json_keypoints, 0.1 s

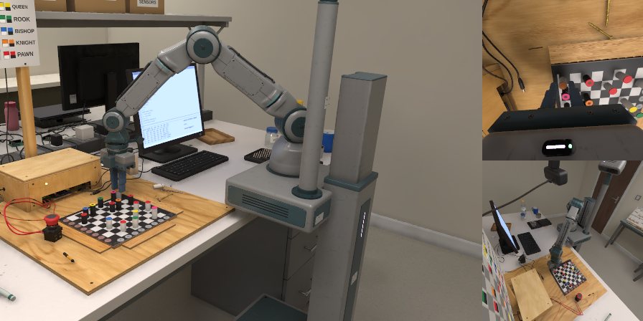R 483 370 53, 0 1 -100, -100 -2 0, 23. Base. Camera -580 1248 622, 53 -78 -33, -82 -57 6
{"arm": {"points": [482.6, 369.0, 172.9, 504.3, 370.6, 52.9, 460.9, 369.6, 52.9]}, "base": [0.0, 0.0, 0.000]}

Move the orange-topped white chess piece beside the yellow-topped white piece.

{"arm": {"points": [482.7, 369.2, 160.7, 504.3, 370.8, 40.7, 460.9, 369.9, 40.7]}, "base": [-0.1, 0.0, 0.000]}
